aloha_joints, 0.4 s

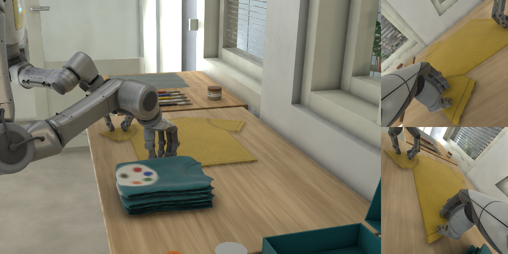R joints -2 25 -30 120 26 -67 -7, 457 -152 24, 0 1 -100, 71 70 1, 24, tips 15 31 134, 26 72 136, 6 71 136, -11 69 131. L joints -6 30 -54 124 -20 -76 60, 385 145 23, 1 0 -100, -100 1 -1, 22, tips 15 -32 134, 25 -71 136, 6 -70 136, -11 -70 131. Torso joints 826. Base. Camera 210 -1319 532, 26 91 -33, 96 -27 1
[-0.102, 0.516, -0.939, 2.159, -0.344, -1.328, 1.043, 0.22, 0.015, -0.032, 0.134, 0.025, -0.071, 0.136, 0.006, -0.070, 0.136, -0.011, -0.070, 0.131, -0.029, 0.429, -0.527, 2.090, 0.447, -1.175, -0.117, 0.24, 0.015, 0.031, 0.134, 0.026, 0.072, 0.136, 0.006, 0.071, 0.136, -0.011, 0.069, 0.131, 0.826, 0.000, 0.000, 0.000]

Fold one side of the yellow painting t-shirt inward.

[-0.104, 0.515, -0.940, 2.138, -0.352, -1.298, 1.054, 0.19, 0.016, -0.032, 0.134, 0.024, -0.069, 0.136, 0.006, -0.069, 0.135, -0.011, -0.070, 0.131, -0.035, 0.425, -0.528, 2.071, 0.440, -1.137, -0.132, 0.19, 0.016, 0.032, 0.134, 0.025, 0.068, 0.136, 0.006, 0.069, 0.135, -0.011, 0.070, 0.131, 0.826, 0.000, 0.000, 0.000]
